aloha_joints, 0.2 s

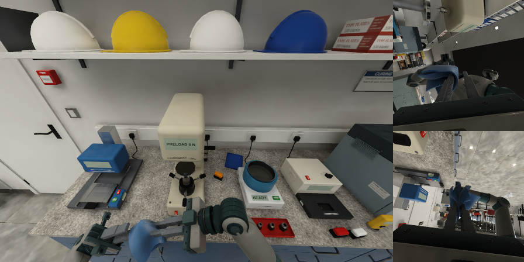R joints 13 11 -43 142 51 -81 163, 311 139 1150, 0 90 -44, -100 0 0, 12. L joints -20 27 5 105 152 -90 -5, 305 224 1152, 1 -82 57, 0 57 82, 30. Torso joints 915. Camera 141 4 1659, 83 2 -56, 3 -100 0
[-0.355, 0.471, 0.080, 1.837, 2.654, -1.569, -0.096, 0.24, 0.228, 0.183, -0.749, 2.471, 0.898, -1.408, 2.843, 0.09, 0.915]

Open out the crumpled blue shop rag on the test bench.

[-0.354, 0.470, 0.078, 1.839, 2.653, -1.567, -0.095, 0.24, 0.228, 0.183, -0.750, 2.471, 0.898, -1.408, 2.843, 0.07, 0.915]
